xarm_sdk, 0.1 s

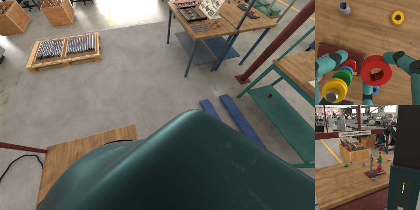R 221 335 256, 9 22 -97, 65 -75 -11, 64, tips 0 -46 153, 33 19 153, -32 19 153. Base. Camera 71 -51 919, 31 -38 -87, -78 -63 0
arm.set_servo_cartesian([221.2, 335.3, 255.7, -173.4, -12.2, 39.6])
arm.set_gripper_position(366)
arm.move_thumb(0.0, -45.7, 152.9)
arm.move_index(32.6, 18.8, 153.4)
arm.move_middle(-32.1, 18.5, 153.3)
base.move(0.0, 0.0, 0.0)

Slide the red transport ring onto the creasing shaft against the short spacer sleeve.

arm.set_servo_cartesian([164.2, 350.1, 277.4, -176.8, -7.5, 43.6])
arm.set_gripper_position(283)
arm.move_thumb(0.0, -45.9, 152.9)
arm.move_index(20.1, 12.1, 149.7)
arm.move_middle(-20.2, 11.9, 149.9)
base.move(-0.3, 0.0, 0.0)
